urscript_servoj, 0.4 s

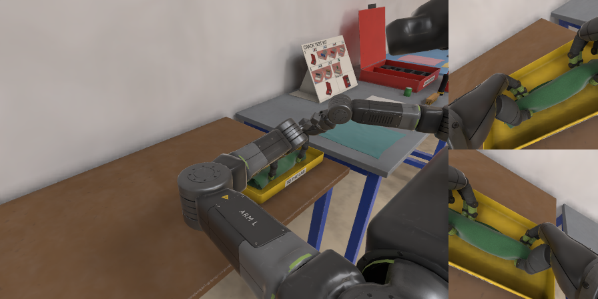R joints 77 72 -70 104 72 -53 37, 543 -334 825, -1 20 -98, 100 3 0, 24, tips 14 25 126, 24 64 126, 6 65 126, -10 43 56, -22 42 51. L joints 93 -6 -90 78 -133 78 -86, 537 -185 826, 1 -20 -98, -100 -4 0, 24, tips 15 -25 125, 25 -63 126, 5 -64 126, -10 -43 56, -22 -42 51. Torso joints 182. Base. Camera 46 420 1353, 65 -58 -50, -67 -75 0
servoj([1.3444, 1.2589, -1.2181, 1.8237, 1.2592, -0.9289, 0.6413]) # right
rq_move(191) # right
set_thumb([0.014, 0.025, 0.126]) # right
set_index([0.024, 0.064, 0.126]) # right
set_middle([0.006, 0.065, 0.126]) # right
set_ring([-0.010, 0.043, 0.056]) # right
set_little([-0.022, 0.042, 0.051]) # right
servoj([1.6305, -0.1109, -1.5665, 1.3600, -2.3267, 1.3628, -1.4924]) # left
rq_move(191) # left
set_thumb([0.015, -0.025, 0.125]) # left
set_index([0.025, -0.063, 0.126]) # left
set_middle([0.005, -0.064, 0.126]) # left
set_ring([-0.010, -0.043, 0.056]) # left
set_little([-0.022, -0.042, 0.051]) # left
set_torso([0.182])
set_base([0.000, 0.000, 0.0000])

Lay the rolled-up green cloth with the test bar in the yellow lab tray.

servoj([1.3433, 1.2581, -1.2191, 1.8230, 1.2577, -0.9283, 0.6416]) # right
rq_move(126) # right
set_thumb([0.015, 0.010, 0.125]) # right
set_index([0.024, 0.083, 0.126]) # right
set_middle([0.006, 0.081, 0.125]) # right
set_ring([-0.010, 0.041, 0.062]) # right
set_little([-0.021, 0.039, 0.059]) # right
servoj([1.6282, -0.1120, -1.5695, 1.3573, -2.3305, 1.3590, -1.4917]) # left
rq_move(120) # left
set_thumb([0.015, -0.009, 0.125]) # left
set_index([0.024, -0.082, 0.126]) # left
set_middle([0.006, -0.082, 0.125]) # left
set_ring([-0.010, -0.040, 0.063]) # left
set_little([-0.021, -0.039, 0.057]) # left
set_base([0.000, 0.000, 0.0001])
